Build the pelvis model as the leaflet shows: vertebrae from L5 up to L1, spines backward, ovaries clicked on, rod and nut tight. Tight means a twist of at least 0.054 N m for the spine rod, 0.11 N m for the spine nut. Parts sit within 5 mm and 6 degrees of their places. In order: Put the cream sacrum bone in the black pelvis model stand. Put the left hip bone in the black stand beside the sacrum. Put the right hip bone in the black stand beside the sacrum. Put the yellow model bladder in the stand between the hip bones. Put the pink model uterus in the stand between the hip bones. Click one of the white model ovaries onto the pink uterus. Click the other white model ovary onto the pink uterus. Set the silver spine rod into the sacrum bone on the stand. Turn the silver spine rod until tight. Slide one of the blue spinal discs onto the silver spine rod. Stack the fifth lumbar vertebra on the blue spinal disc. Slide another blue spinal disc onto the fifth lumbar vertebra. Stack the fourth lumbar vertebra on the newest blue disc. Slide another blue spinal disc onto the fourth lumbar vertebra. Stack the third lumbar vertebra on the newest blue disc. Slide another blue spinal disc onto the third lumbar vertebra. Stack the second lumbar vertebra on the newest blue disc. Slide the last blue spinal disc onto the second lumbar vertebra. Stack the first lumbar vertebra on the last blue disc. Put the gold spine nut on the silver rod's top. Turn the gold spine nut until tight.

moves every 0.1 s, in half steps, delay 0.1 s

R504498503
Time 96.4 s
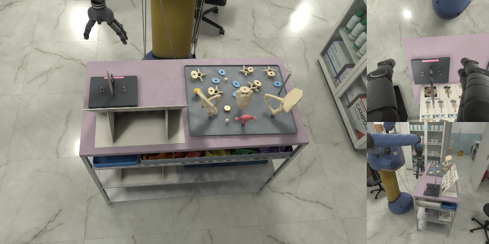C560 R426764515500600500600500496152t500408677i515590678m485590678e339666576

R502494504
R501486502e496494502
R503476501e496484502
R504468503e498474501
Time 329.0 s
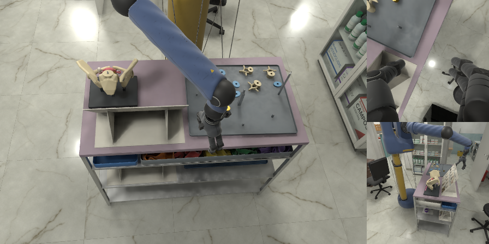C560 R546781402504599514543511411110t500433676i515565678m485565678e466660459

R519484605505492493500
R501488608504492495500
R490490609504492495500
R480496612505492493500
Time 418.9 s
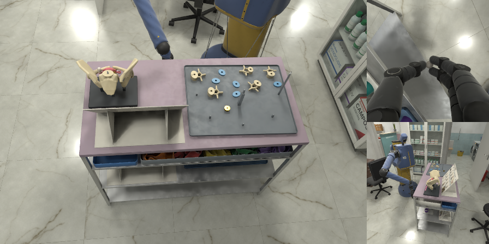C560 R489939574484596476551529581006t500485677i515513678m485513677e446788663

R502452499e500458500
R503460501e500462500
R503468501e502466499
R500472500e500474500
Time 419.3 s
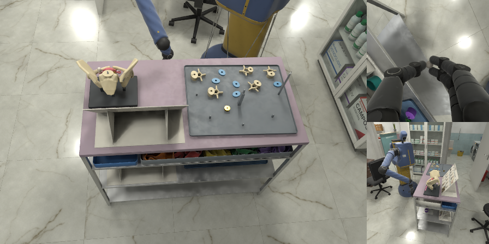C560 R489930574484596476551529581006t500485677i515513678m485513677e446779662

R500478500e499482503
R503486501e499492503
Re499496503
hold
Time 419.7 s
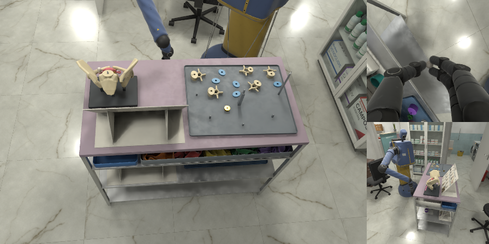C560 R489927574485596476551529581006t500485677i515513678m485513677e446776662

hold
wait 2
R501492502
R501486502e499490503
R502478499e500482500
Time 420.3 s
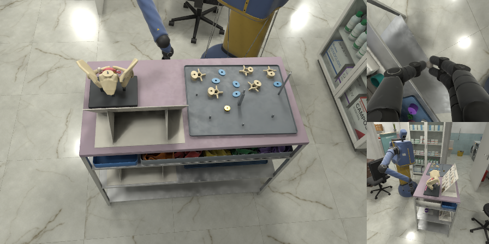C560 R489927574484596476551529581006t500485677i515513678m485513677e446776663

R502472499e500476500
R503468501e499474503
R500460500e499466503
R500454500e499460503
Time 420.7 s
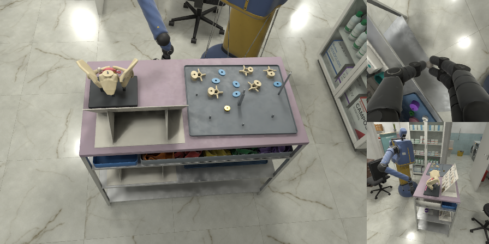C560 R489921574484596476551529581006t500485677i515513678m485513677e446771663

R502450499e499456503
R503444501e499452503
R503442501e497450504
R502448499e499454503
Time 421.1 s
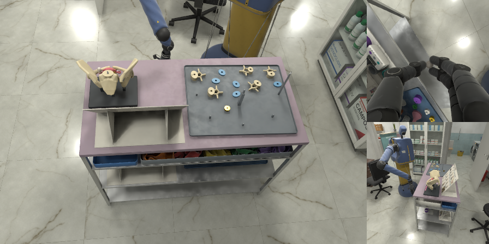C560 R489909574484596476551529581006t500485677i515513678m485513677e446758663

R502454499e500458500
R500454500e500458500
R500454500e499460503
R502452499e499460503
